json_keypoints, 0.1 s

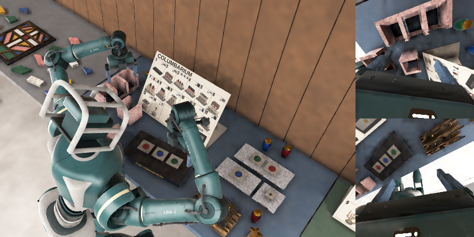R 309 -170 281, 0 0 -100, 0 -100 0, 110. L 366 383 181, 0 0 -100, 97 -25 0, 110. Base. Camera -144 -752 1308, 39 53 -75, 83 -56 4
{"right": {"points": [308.7, -170.1, 401.2, 308.6, -105.0, 281.3, 308.7, -235.0, 281.1]}, "left": {"points": [366.1, 382.9, 301.2, 428.7, 366.6, 181.1, 302.7, 398.6, 181.4]}, "base": [0.0, 0.0, 0.000]}

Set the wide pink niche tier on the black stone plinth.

{"right": {"points": [308.8, -170.0, 401.2, 308.7, -104.9, 281.2, 308.7, -234.9, 281.1]}, "left": {"points": [364.7, 405.9, 290.2, 428.9, 398.0, 170.1, 299.8, 413.2, 170.4]}}
